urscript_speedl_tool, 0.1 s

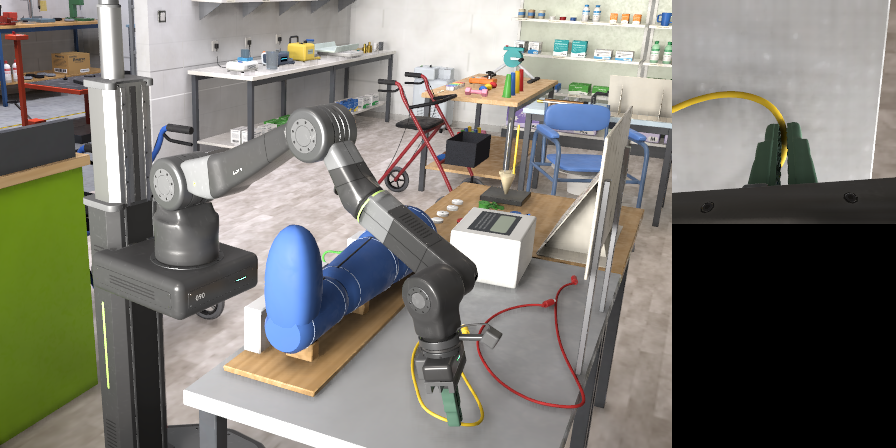R 223 692 1088, 24 97 -8, -33 0 -95, 5. Base. Camera 737, 1 31 95, 100 -3 0

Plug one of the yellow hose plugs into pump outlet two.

speedl(in_tool([-0.024, 0.016, 0.078, 0.00, 0.00, 0.00]), a=5)
rq_move(255)
set_base([0.000, 0.000, 0.00])
